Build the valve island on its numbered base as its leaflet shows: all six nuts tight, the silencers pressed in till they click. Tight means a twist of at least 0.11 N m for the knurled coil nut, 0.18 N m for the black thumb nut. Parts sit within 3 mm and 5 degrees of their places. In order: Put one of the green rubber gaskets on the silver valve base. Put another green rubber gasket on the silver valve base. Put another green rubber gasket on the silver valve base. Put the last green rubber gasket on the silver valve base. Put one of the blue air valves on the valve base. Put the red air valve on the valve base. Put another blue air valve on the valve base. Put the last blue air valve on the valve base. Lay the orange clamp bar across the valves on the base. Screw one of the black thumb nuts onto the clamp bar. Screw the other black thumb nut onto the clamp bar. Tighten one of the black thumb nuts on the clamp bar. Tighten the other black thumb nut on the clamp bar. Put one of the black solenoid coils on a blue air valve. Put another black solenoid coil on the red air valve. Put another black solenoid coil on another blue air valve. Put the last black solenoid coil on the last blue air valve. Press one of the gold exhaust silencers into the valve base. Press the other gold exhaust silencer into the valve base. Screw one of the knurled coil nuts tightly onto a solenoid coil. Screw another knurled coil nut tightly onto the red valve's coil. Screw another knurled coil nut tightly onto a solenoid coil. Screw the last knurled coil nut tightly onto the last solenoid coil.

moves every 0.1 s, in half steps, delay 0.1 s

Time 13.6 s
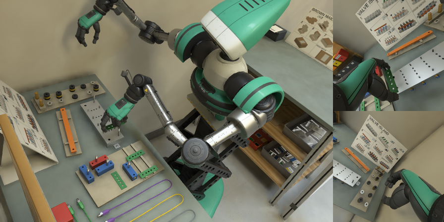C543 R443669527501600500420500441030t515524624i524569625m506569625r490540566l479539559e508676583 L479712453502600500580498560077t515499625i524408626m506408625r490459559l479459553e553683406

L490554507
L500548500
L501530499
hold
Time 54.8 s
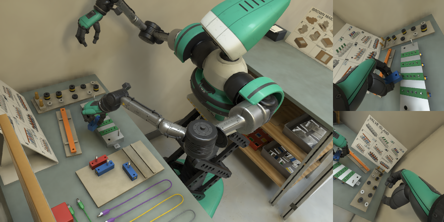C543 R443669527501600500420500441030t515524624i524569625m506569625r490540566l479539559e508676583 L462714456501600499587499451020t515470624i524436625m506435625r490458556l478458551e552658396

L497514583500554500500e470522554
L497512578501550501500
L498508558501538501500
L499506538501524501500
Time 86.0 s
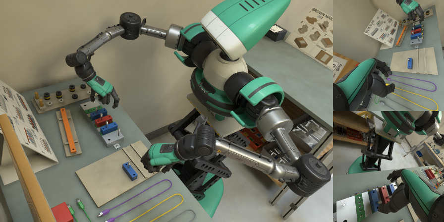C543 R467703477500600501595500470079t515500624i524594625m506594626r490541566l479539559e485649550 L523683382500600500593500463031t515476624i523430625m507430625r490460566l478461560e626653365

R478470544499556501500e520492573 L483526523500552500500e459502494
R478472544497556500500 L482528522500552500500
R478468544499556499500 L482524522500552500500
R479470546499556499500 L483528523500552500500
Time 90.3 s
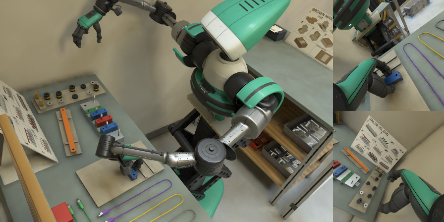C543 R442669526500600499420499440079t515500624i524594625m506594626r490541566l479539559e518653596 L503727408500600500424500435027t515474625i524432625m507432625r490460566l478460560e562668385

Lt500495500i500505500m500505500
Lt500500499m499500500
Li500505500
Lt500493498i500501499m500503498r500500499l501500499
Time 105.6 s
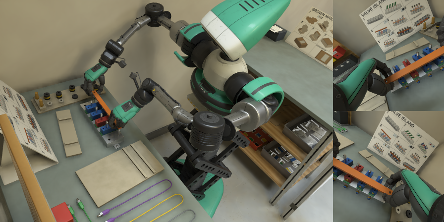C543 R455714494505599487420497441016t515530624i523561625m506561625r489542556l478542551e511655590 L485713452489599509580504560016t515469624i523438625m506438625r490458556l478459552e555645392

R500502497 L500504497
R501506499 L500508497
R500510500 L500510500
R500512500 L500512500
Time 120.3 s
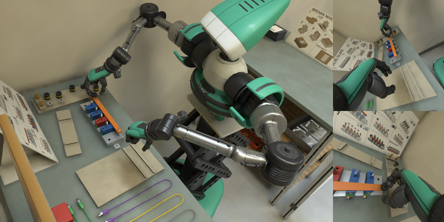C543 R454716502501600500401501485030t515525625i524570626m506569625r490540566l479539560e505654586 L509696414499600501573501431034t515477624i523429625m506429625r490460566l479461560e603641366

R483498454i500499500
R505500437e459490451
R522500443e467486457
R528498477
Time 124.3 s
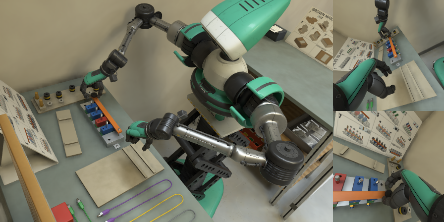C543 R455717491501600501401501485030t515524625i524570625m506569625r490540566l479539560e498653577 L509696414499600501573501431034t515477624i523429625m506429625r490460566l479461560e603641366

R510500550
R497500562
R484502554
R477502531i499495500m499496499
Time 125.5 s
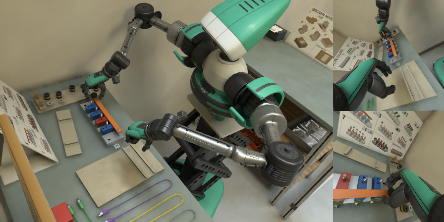C543 R456716493501600501401501485031t515524625i524569626m507573626r490540566l479539560e501653581 L509696414499600501573501431034t515477624i523429625m506429625r490460566l479461560e603641366

R484502554m500494499
R476502533m500496499
R477500489i499495499m500499500
R483498454i500499500
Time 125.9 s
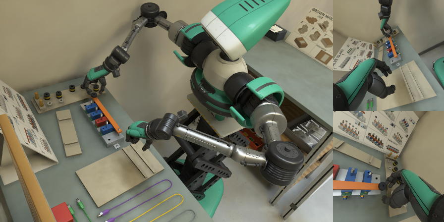C543 R453717502501600500401501485029t515525625i524570626m506569625r490540566l479539560e504654585 L509696415499600501573501431034t515477624i523429625m506429625r490460566l479461560e603641366

R505498437m500501500
R523498442
R530500476
R523500517
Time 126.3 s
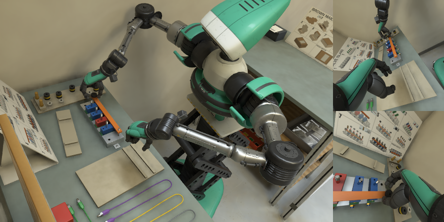C543 R455717490501600501401501485030t515524625i524569626m506569625r490540566l479539560e498653577 L509696414499600501573501431034t515477624i523429625m506429625r490460566l479461560e603641366

R510500550
R497500562
R484502554m499494499
R477500531i498496499
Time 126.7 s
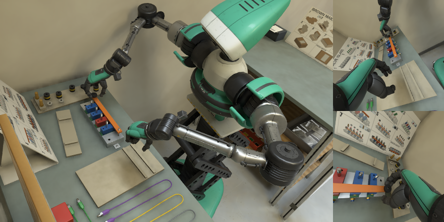C543 R456716499501600500401501485033t515524625i525574626m506571626r490540566l479539560e505654585 L509696414499600501573501431034t515477624i523429625m506429625r490460566l479461560e603641366

R477498489i498495499m500499500
R483498454i499499500e463488458
R505500437e457484450
R522498443i501501500
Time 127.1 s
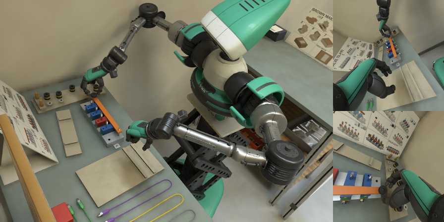C543 R452717496502600501401502485032t512522625i523569626m506569625r490540566l479539560e500652580 L509696415499600501573501431034t515477624i523429625m506429625r490460566l479461560e603641366

R530500476
R523500517
R510500550
R498500561
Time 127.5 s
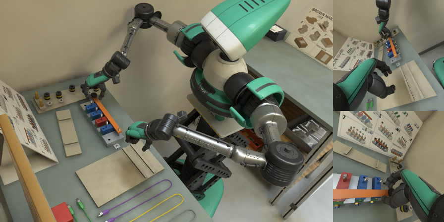C543 R456716493501600500401501485032t515524625i524570625m507572626r490540566l479539560e501653581 L509696414499600501573501431034t515477624i523429625m506429625r490460566l479461560e603641366

R487502549
R480502523i498496500
R487500488i498494499
R498498467i499498500
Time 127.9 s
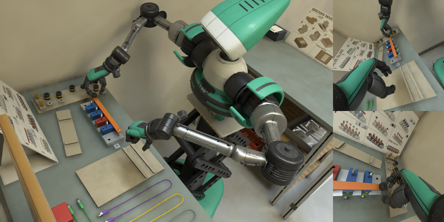C543 R454717501501600500401501485030t515525625i524570626m506569626r490540566l479539560e504653584 L509696415499600501573501431034t515477624i523429625m506429625r490460566l479461560e603641366

R503500470
R502500487
hold
hold
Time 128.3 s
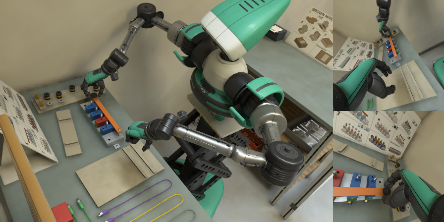C543 R454717496501600501401501485029t515525625i523569626m506569626r490540566l479539560e501653581 L509696414499600501573501431034t515477624i523429625m506429625r490460566l479461560e603641366

hold
hold
R500488500t500498500i501502500m500502500
R500478503
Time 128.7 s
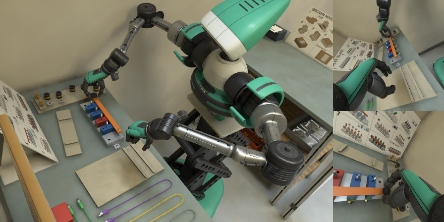C543 R454717496501600501401501485029t515525625i523569626m506569626r490540566l479539560e501653581 L509696414499600501573501431034t515477624i523429625m506429625r490460566l479461560e603641366

R491470516500504500500i500502500
R477476534500508500500
R457498563500514500500
R441524587500518500500
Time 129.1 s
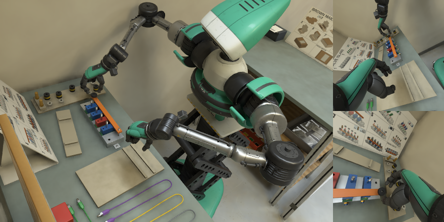C543 R451712501501600501401501488033t515523625i523571626m506571626r490540566l479539560e505653585 L509696414499600501573501431034t515477624i523429625m506429625r490460566l479461560e603641366

R433540603500520500500
R435540601499520501500
R450530579499516501500
R467520553501512501500
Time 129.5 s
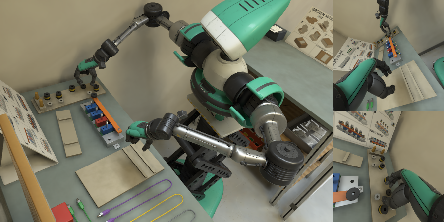C543 R438719520501600500400501502033t515523625i523571626m506571626r490540566l479539560e511655590 L509696414499600501573501431034t515477624i523429625m506429625r490460566l479461560e603641366

R484510525
hold
hold
hold
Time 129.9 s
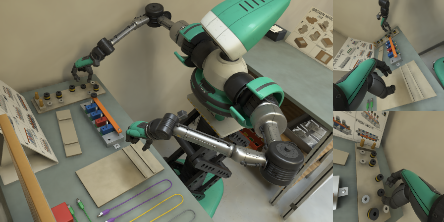C543 R435721525501600501400501506033t515523625i523571626m506571626r490540566l479539560e511655591 L509696414499600501573501431034t515477624i523429625m506429625r490460566l479461560e603641366

hold
R499510499
R499522499
R499534499
R500538500
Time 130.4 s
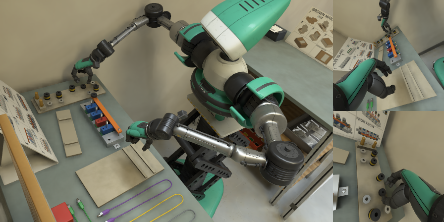C543 R435725525501600501400501506033t515523625i523571626m506571626r490540566l479539560e510656590 L509696414499600501573501431034t515477624i523429625m506429625r490460566l479461560e603641366

R500532500
R501522499
R501510499
R500504500
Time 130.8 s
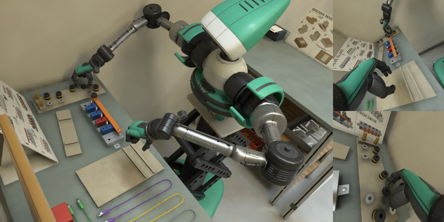C543 R435730525501600501400501506033t515523625i523571626m506571626r490540566l479539560e509656589 L509696414499600501573501431034t515477624i523429625m506429625r490460566l479461560e603641366

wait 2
Rt500504500i500496500m500497500
Rt500506500i500494500m500494500
Rt500506500i500494500
Rt500505500i500494500m500494500
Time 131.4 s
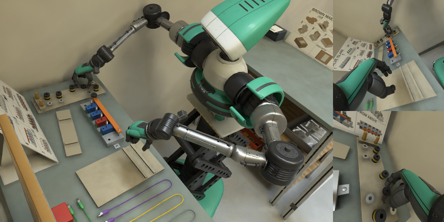C543 R435730525501600501400501506025t515527625i523567626m506567626r490540566l479539560e509656589 L509696414499600501573501431034t515477624i523429625m506429625r490460566l479461560e603641366

Rt500500499i500494500m500494500
Rt500503499i500498499m500498499
Rt501509498i500497499m500498498r500500499l500500498
Rt502515497i499497499m500497498r500500497
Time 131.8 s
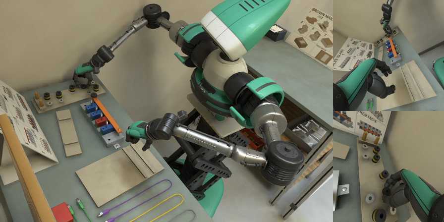C543 R435730525501600501400501506022t515526624i524563626m506564626r490540566l479539560e509656589 L509696414499600501573501431034t515477624i523429625m506429625r490460566l479461560e603641366

Ri499495499l501500497
Rt501512497i499493498m499493498r500500497
Rr500500497l501501498
Rr500500497l500500498
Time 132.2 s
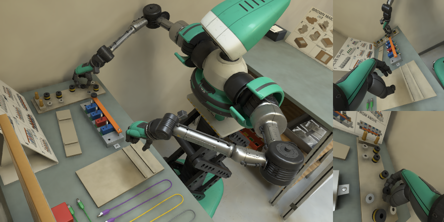C543 R435730525501600501400501506020t515529624i524564626m506565626r490540562l479539557e509656589 L509696414499600501573501431034t515477624i523429625m506429625r490460566l479461560e603641366

Rr500500497l500500498
R500498500
R500488500r500501497l500501498
R500474500
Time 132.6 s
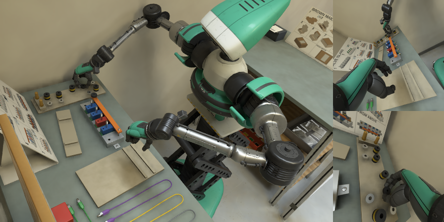C543 R435729525501600500400501506020t515529624i524563626m506564626r490540558l479540554e509656589 L509696414499600501573501431034t515477624i523429625m506429625r490460566l479461560e603641366

R501452501
R501438499r499501498l500501498
R506430492500496500500
R517438480500490500500
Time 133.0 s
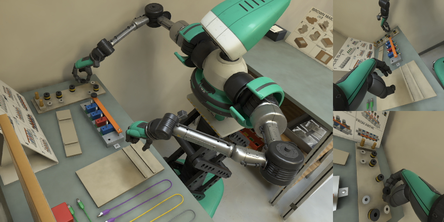C543 R435718524500600501400500505020t515529624i524563626m506564626r490541556l478541552e511655591 L509696414499600501573501431034t515477624i523429625m506429625r490460566l479461560e603641366

R537454451500478500500r500502499
R558472421501464499500
R572482398501454499500
R580488391500450500500e474490480
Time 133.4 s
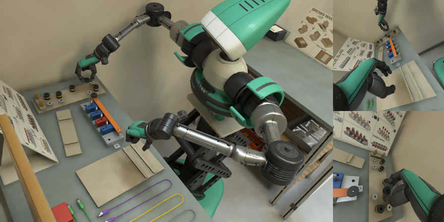C543 R447711507500600501402501478020t515529624i524563626m506564626r490543556l478542551e510654590 L509696414499600501573501431034t515477624i523429625m506429625r490460566l479461560e603641366

R581490390500450500500e469488471
R580488391500450500500e464484465
R581492390500450497500e458488457
R580488388499448499500e456484448
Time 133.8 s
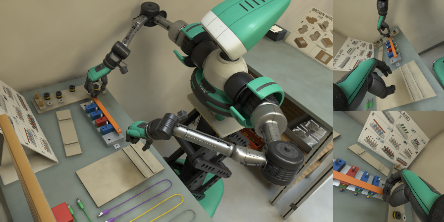C543 R463709485501600502416501446020t515529624i524563626m506564626r490543556l478542551e502652583 L509696414499600501573501431034t515477624i523429625m506429625r490460566l479461560e603641366

R581488390500448500500e454484437
R581488390500450500500e453482429
R581490390500450500500e454482418
R577492394500450500500e459484416
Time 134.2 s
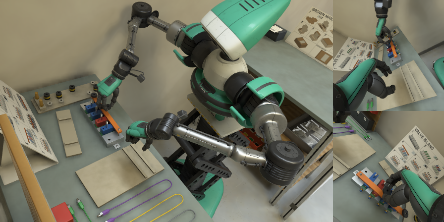C543 R478707465500600502437502422020t515529624i524563626m506564626r490543556l478542551e492648568 L509696414499600501573501431034t515477624i523429625m506429625r490460566l479461560e603641366

R564504410499458499500e469490426
R549516432499468499500e478500439
R527528465499484499500e486512464
R511526488497494500500e495512486
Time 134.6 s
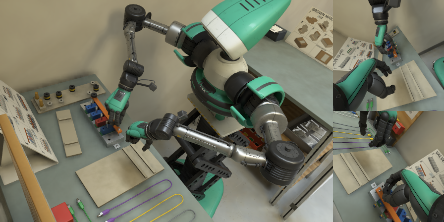C543 R488711450500600502457502410020t515529624i524563626m506564626r490543556l478542551e487648555 L509696414499600501573501431034t515477624i523429625m506429625r490460566l479461560e603641366

R500516500
Rt500512497m501494498
hold
R500500500
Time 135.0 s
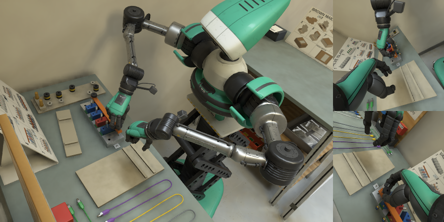C543 R488712450500600501457501410020t515529625i524563626m507565626r490543556l478542551e487648556 L509696414499600501573501431034t515477624i523429625m506429625r490460566l479461560e603641366

hold
hold
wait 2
R501500499
R501504499
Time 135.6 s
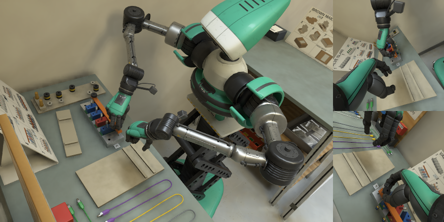C543 R488712450500600501457501410020t514529625i524563626m507565626r490543556l478542551e487648555 L509696414499600501573501431034t515477624i523429625m506429625r490460566l479461560e603641366

R501510499
R500514500
R500516500499500499500
R500512500
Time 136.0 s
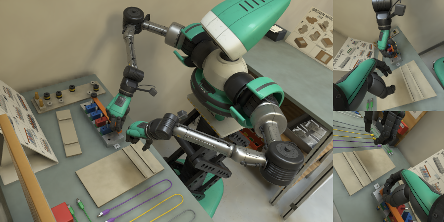C543 R488715450501600501457501410020t514529625i524563626m507565626r490543556l478542551e487650555 L509696414499600501573501431034t515477624i523429625m506429625r490460566l479461560e603641366

R500506500
R500502500
hold
Rt502512496
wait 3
R500500500t502509498i499496499m499496498
R500498500t501503500i500499500m500499500
Rt500499500i500501500m500501500
Rt500499500i500501500
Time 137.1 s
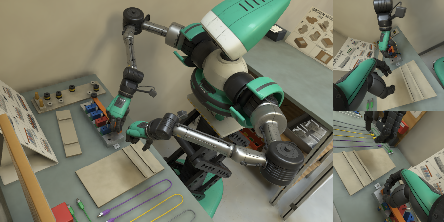C543 R488715450501600501457501410023t515527624i524564626m507565626r490543556l478542551e487650555 L509696414499600501573501431034t515477624i523429625m506429625r490460566l479461560e603641366

R500502500t500498500i500502500m500502500
R494504503t500498500i500503500m500503500
R475502511501500499500t500497500i500504500m500504500
R461500516
R485498495t500499500i500503500r500499502l500499501
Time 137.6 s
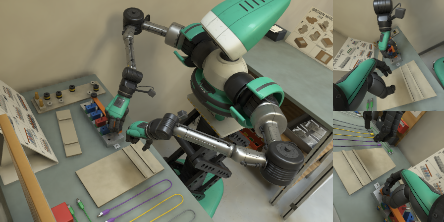C543 R485716451501600501457502410029t514524624i524568626m507569626r490543556l478542551e487650557 L509696414499600501573501431034t515477624i523429625m506429625r490460566l479461560e603641366

R523500472r500498504
R553500469i500501500r500499503l501498505
R560500486t501501500r500499506l501499504
R538498509t504504500e501496504
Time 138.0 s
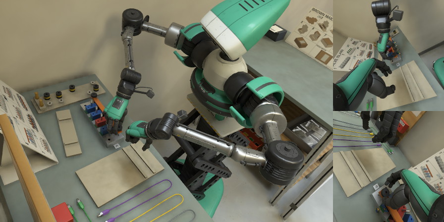C543 R491716447501600501457502410032t514523625i524570626m507570626r490541560l479540555e486651552 L509696414499600501573501431034t515477624i523429625m506429625r490460566l479461560e603641366

R501498528r500499505l500500502e508494527
R465498536t500501500r500500502e512496540
R449500533r500500502l500500502e512500537
R448502517m498494499e506502519
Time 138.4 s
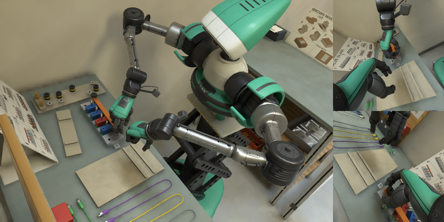C543 R488716453501600501458501409034t515524625i525574626m507572626r490541565l478540557e488650558 L509696414499600501573501431034t515477624i523429625m506429625r490460566l479461560e603641366

R460500498i498495499m499496499l500500502e500498500
R496502474i499495499e490498471
R528498459i500499500m500500499
R554502468m500501500
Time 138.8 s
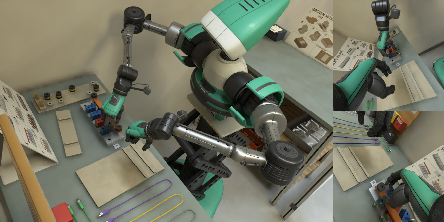C543 R485716449501600501457502410030t514524625i524569625m506568625r490541565l478540559e486650554 L509696415499600501573501431034t515477624i523429625m506429625r490460566l479461560e603641366

R559498485
R536498510t504504500
R501498528
R467500538r500500501
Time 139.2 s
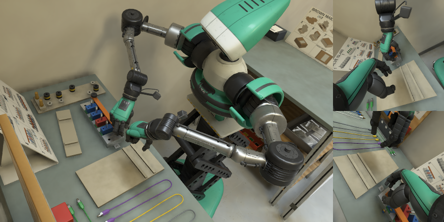C543 R492716450501600501457501410030t515524625i524569626m506570625r490541565l478540559e486650554 L509696414499600501573501431034t515477624i523429625m506429625r490460566l479461560e603641366

R449500533
R445502517m499494499
R459502499m500496499e500494497
R496500474i499495499m500499500e492492473
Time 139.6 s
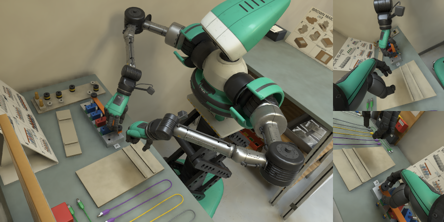C543 R483716453501600501457502410030t515524625i524570626m506569625r490541566l478540559e488651558 L509696414499600501573501431034t515477624i523429625m506429625r490460566l479461560e603641366

R529498461i499499500e487494455
R554500468e489500461
R559500485i500501500e494500478
R535498509t503504499
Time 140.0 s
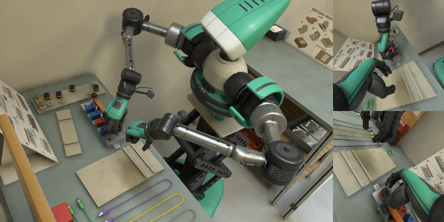C543 R490716447501600502457502410032t514522625i523569626m506569625r490541566l478540559e486650552 L509696414499600501573501431034t515477624i523429625m506429625r490460566l479461560e603641366

R503502530
R467498538
R449498533
R445500517t500499500
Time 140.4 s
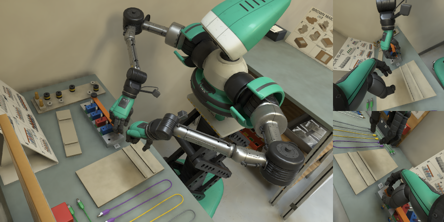C543 R488716452501600501458501409033t515525624i525573626m506572626r490541566l478540559e488650558 L509696414499600501573501431034t515477624i523429625m506429625r490460566l479461560e603641366

R459502499i499495499
R496500474
R529500461i500499500
R554498468e490494458
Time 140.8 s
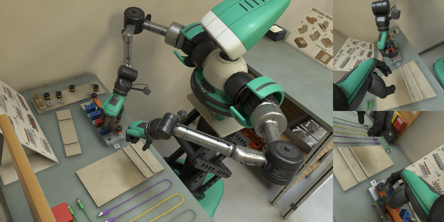C543 R485716449501600501457502410030t514523624i524569625m506569626r490541566l478540559e486651554 L509696415499600501573501431034t515477624i523429625m506429625r490460566l479461560e603641366

R560498486
R536498510t503504500
R501500528
R465500536
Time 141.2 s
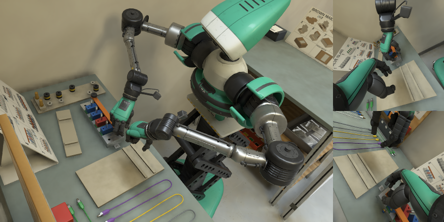C543 R492716450501600501457501410030t515524624i524569626m506570626r490541566l478540559e486650554 L509696414499600501573501431034t515477624i523429625m506429625r490460566l479461560e603641366

R449500533
R445502517
R459502499m500497499
R494500476i499495499
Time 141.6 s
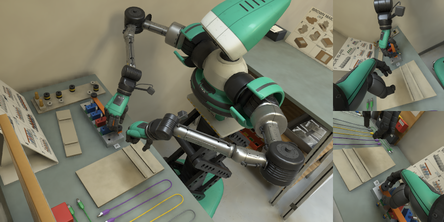C543 R484716453501600501457502410031t515524624i524571626m506569626r490541566l478540559e488651558 L509696414499600501573501431034t515477624i523429625m506429625r490460566l479461560e603641366

R529498461i499499500e487490455
R554500468
R559498485i500501500
R536498510
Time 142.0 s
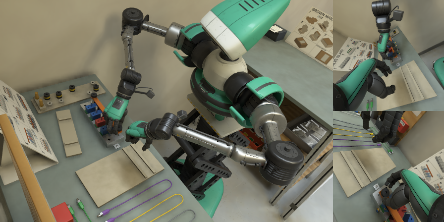C543 R490716448501600501457502410032t513522625i523569626m506569625r490541566l478540559e486650552 L509696414499600501573501431034t515477624i523429625m506429625r490460566l479461560e603641366

R500500530
R465500536
R449500533
R447502518
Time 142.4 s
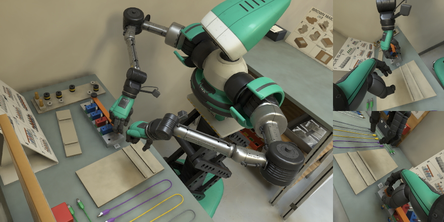C543 R489716452501600501458501409033t515524624i524571626m507573626r490541566l478540559e488650558 L509696414499600501573501431034t515477624i523429625m506429625r490460566l479461560e603641366

R459502499i499496499
R496500474i499495499
R528500459i500499500e487494455
R554500468e489494461
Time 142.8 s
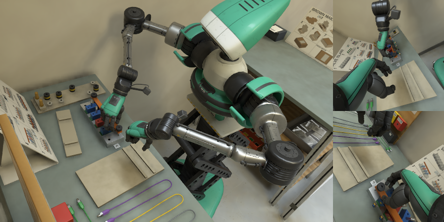C543 R484716450501600501457502410029t515524624i524569625m506569625r490541566l478540559e486650554 L509696415499600501573501431034t515477624i523429625m506429625r490460566l479461560e603641366

R560498486e494496481
R536500510
R500500527
R465498536
